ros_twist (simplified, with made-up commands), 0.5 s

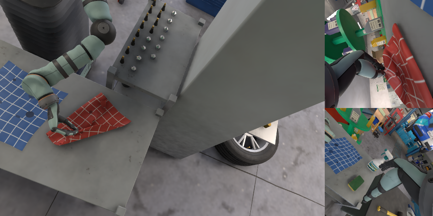R 404 23 1200, 0 0 -100, 100 0 0, 81, tips 13 -10 103, 18 89 104, 3 90 105. L 609 498 940, -6 89 -45, -95 -18 -24, 0, tips 11 -33 105, 19 -42 106, 3 -41 106. Camera 775 655 1765, -43 11 -90, -33 90 27

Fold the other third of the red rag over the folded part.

right_twist: {linear: {x: 0.000, y: 0.000, z: 0.000}, angular: {x: 0.00, y: 0.00, z: 0.00}}
right_gripper: {position: 0.081}
right_thumb: {thumb_x: 0.000, thumb_y: 0.000, thumb_z: 0.000}
right_index: {index_x: 0.000, index_y: 0.000, index_z: 0.000}
right_middle: {middle_x: 0.000, middle_y: 0.000, middle_z: 0.000}
left_twist: {linear: {x: -0.064, y: -0.028, z: 0.019}, angular: {x: 0.28, y: 0.01, z: 0.08}}
left_gripper: {position: 0.000}
left_thumb: {thumb_x: 0.000, thumb_y: -0.004, thumb_z: -0.002}
left_index: {index_x: 0.000, index_y: 0.003, index_z: -0.002}
left_middle: {middle_x: 0.000, middle_y: 0.003, middle_z: -0.002}
